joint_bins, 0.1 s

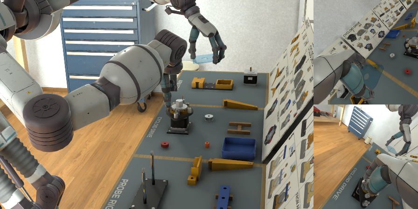R joints 90 38 -61 105 93 -75 -35, 647 -14 108, 0 0 -100, -8 100 0, 1, tips 22 44 152, 24 74 154, 9 56 79. L joints 145 64 -123 110 84 -44 24, 733 296 176, 0 0 -100, -91 43 0, 88, tips 22 -4 153, 34 -112 154, 9 -111 154. Torso joints 442. Base. Camera 950 -1467 691, -21 90 -37, 98 22 -4

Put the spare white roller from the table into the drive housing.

128 128 128 128 128 128 128 1 128 128 128 128 128 128 128 128 128 128 128 128 128 128 128 128 155 128 128 128 128 128 128 128 128 128 128 128 128 128
